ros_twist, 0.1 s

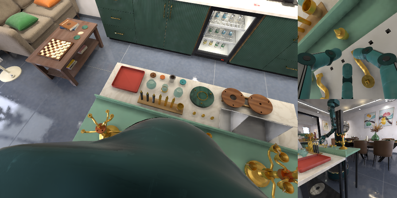R 291 -154 862, 66 1 -75, -71 -33 -62, 24, tips 0 -20 153, 18 10 152, -18 10 152. Base. Camera 91 18 1719, 44 13 -89, 28 -96 0

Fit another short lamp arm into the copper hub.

twist: {linear: {x: -0.013, y: 0.000, z: -0.023}, angular: {x: 0.48, y: -0.10, z: -0.46}}
gripper: {position: 0.024}
thumb: {thumb_x: 0.000, thumb_y: 0.000, thumb_z: 0.000}
index: {index_x: 0.000, index_y: 0.000, index_z: 0.000}
middle: {middle_x: 0.000, middle_y: 0.000, middle_z: 0.000}
cmd_vel: {linear: {x: 0.000, y: 0.000}, angular: {z: 0.00}}
